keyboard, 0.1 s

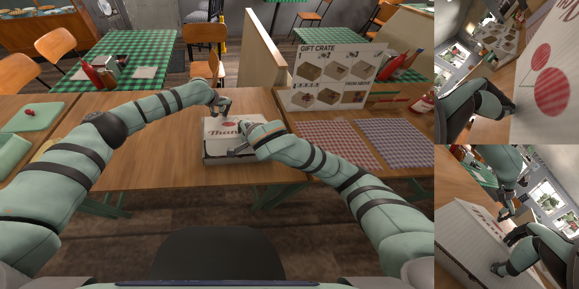R 86 396 301, -2 98 18, -7 -18 98, 45, tips 12 10 104, 17 68 105, 3 68 105. L 37 458 484, 8 99 7, -77 11 -63, 0, tips 10 -35 104, 16 -39 104, 3 -40 105. Base. Head 0 47. Camera 543, 0 82 57, 100 0 0

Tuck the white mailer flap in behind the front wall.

R> f1 w1 i1 middle 1 0 0
